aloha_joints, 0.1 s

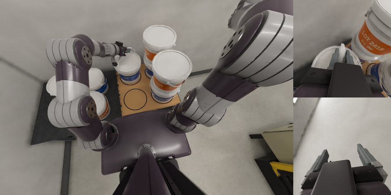R joints 41 -2 4 109 0 -59 86, 426 -501 850, 61 -51 61, 42 -45 -79, 94. L joints -7 23 32 80 -84 -29 61, 620 9 389, 60 -56 -57, -68 -73 0, 21. Torso joints 547. Base. Camera 0 -12 899, 39 -8 -92, -19 -98 0
[-0.128, 0.394, 0.552, 1.394, -1.463, -0.502, 1.056, 0.23, 0.709, -0.027, 0.076, 1.906, -0.005, -1.038, 1.506, 1.00, 0.547, 0.000, 0.000, 0.000]

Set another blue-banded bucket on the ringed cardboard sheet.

[-0.129, 0.397, 0.569, 1.388, -1.440, -0.501, 1.031, 0.01, 0.710, -0.027, 0.076, 1.906, -0.005, -1.038, 1.506, 1.00, 0.547, 0.000, 0.000, 0.000]
